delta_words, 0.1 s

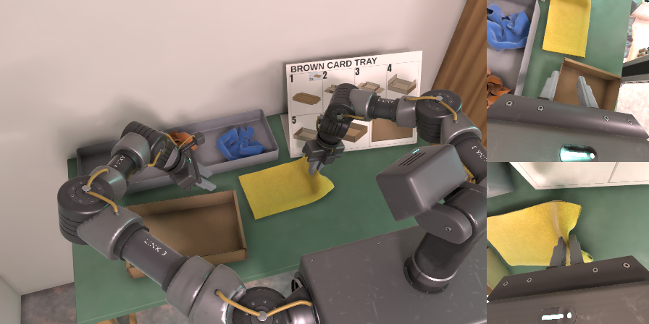R 194 1168 865, -19 98 -6, 93 20 31, 9. L -116 1045 743, 55 82 15, 26 0 -96, 36. Base. Camera 1203, -2 79 61, 100 2 0

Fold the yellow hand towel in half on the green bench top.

R left 10 up 19 near 5 tipaway 0 close 3 L right 0 B500500500
